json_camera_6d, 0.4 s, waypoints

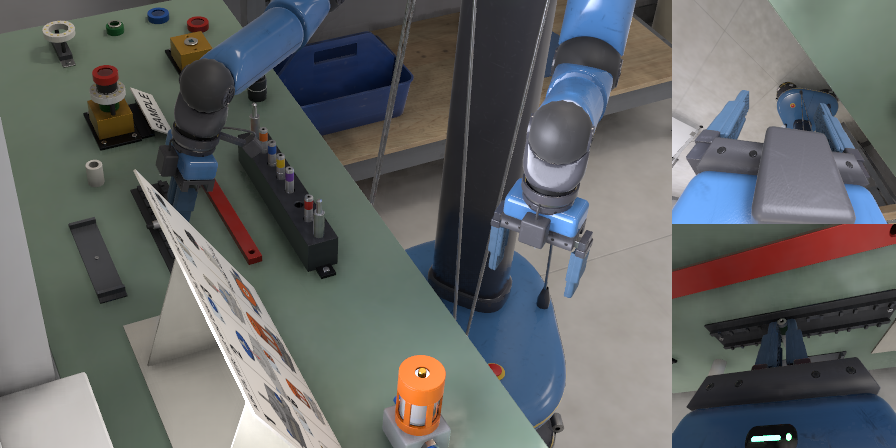R -238 -17 1690, -26 79 55, 40 61 -69, 12. L 259 61 1464, -2 76 65, -87 -33 35, 94. Base. Camera 1980, 2 -76 -65
{"right": {"position": [-0.238, -0.017, 1.690], "rotation": [0.879, -0.043, 0.475, 0.401, 0.606, -0.687], "gripper": 0.012}, "left": {"position": [0.259, 0.061, 1.464], "rotation": [-0.486, 0.563, -0.668, -0.873, -0.334, 0.354], "gripper": 0.094}, "base": [0.000, 0.000, 0.000]}

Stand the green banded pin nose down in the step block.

{"right": {"position": [-0.238, -0.018, 1.689], "rotation": [0.880, -0.054, 0.473, 0.405, 0.605, -0.685], "gripper": 0.000}, "left": {"position": [0.258, 0.061, 1.463], "rotation": [-0.486, 0.564, -0.668, -0.873, -0.334, 0.354], "gripper": 0.094}, "base": [0.000, 0.000, 0.001]}
